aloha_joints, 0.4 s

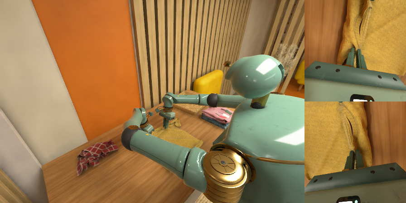R joints 80 15 -69 64 -134 102 -78, 601 -63 805, -7 26 -96, 100 1 -7, 6. L joints 100 18 -107 64 -91 77 -71, 604 82 803, -7 -26 -96, -100 0 7, 8. Torso joints 230. Base. Camera 37 504 1477, 67 -55 -50, -66 -75 -6
[1.747, 0.317, -1.875, 1.124, -1.597, 1.337, -1.235, 0.07, 1.402, 0.270, -1.206, 1.117, -2.340, 1.788, -1.364, 0.06, 0.230, 0.000, 0.000, 0.000]

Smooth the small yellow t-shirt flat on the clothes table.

[1.754, 0.296, -1.871, 1.076, -1.576, 1.377, -1.278, 0.07, 1.428, 0.255, -1.213, 1.073, -2.325, 1.813, -1.392, 0.07, 0.230, 0.000, 0.000, 0.000]
